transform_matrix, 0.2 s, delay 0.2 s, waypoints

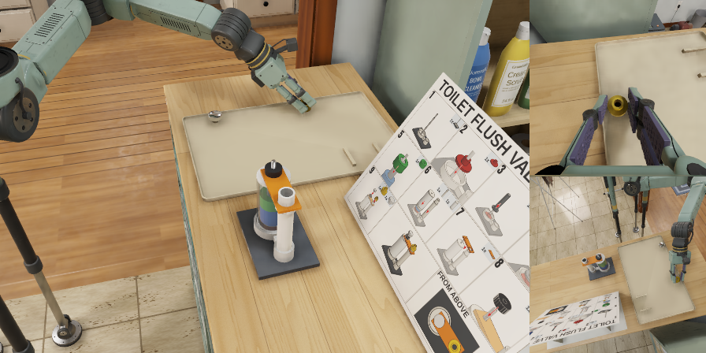R 872 51 894, 67 -12 -73, -17 -98 0, 33. Base. Camera 513 -931 1565, 19 72 -66, 97 -25 1
matrix: 0.724 -0.173 0.668 0.872 -0.124 -0.985 -0.120 0.051 0.679 0.004 -0.734 0.894; gripper: 0.033
base: 0.000 0.000 0.000

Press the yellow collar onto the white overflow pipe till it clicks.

matrix: 0.716 -0.179 0.675 0.870 -0.128 -0.984 -0.125 0.041 0.686 0.003 -0.727 0.924; gripper: 0.023
